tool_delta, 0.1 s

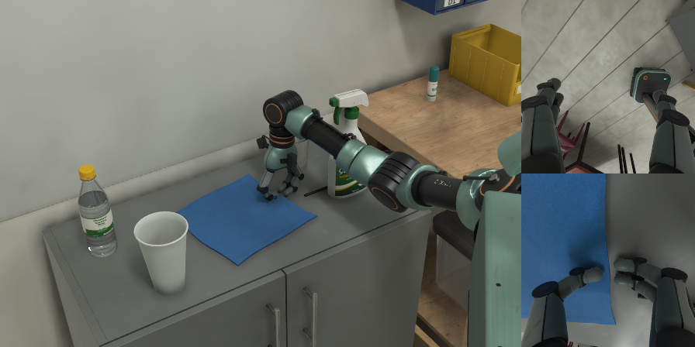R 13 978 1315, -6 100 -6, 74 9 66, 14, tips 0 -16 129, 12 15 131, -12 15 131. L -145 649 150, 0 100 0, 26 0 97, 126, tips 0 75 145, 12 -74 147, -12 -74 147. Camera 979, -2 57 82, 100 3 0

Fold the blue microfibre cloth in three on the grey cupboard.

R500500501502500500491t500504500i500496500m500496500 L500500500
